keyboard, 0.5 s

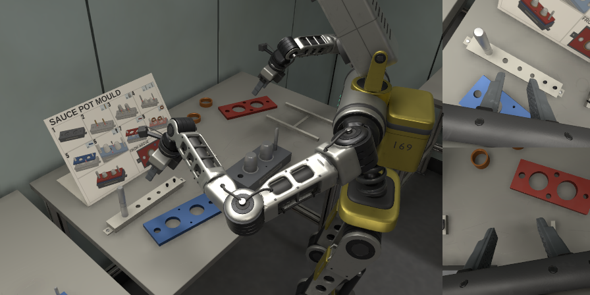R 150 760 1392, -40 88 25, 54 0 84, 60. L -192 784 928, -45 87 21, 42 0 91, 34. Base. Camera 944, 0 60 80, 100 -1 0

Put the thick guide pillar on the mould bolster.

L> a62 f4 s44 q6
